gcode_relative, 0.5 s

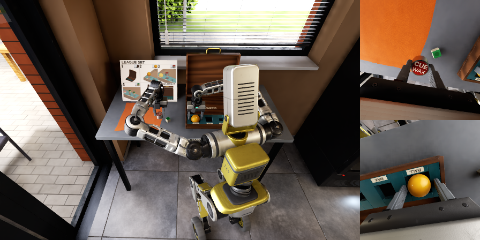R 364 84 48, 0 0 -100, 32 95 0, 70. L 428 307 86, 0 0 -100, -32 -95 0, 42. Base. Camera -440 428 860, 69 -21 -69, -29 -96 -1

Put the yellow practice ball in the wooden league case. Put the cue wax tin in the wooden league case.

T1 G91 G1 X0.9 Y-8.4 Z33.0 A0.0 B0.0 C-0.5 S69.8
T2 G91 G1 X-1.1 Y-2.6 Z1.8 A0.0 B0.0 C0.0 S32.1
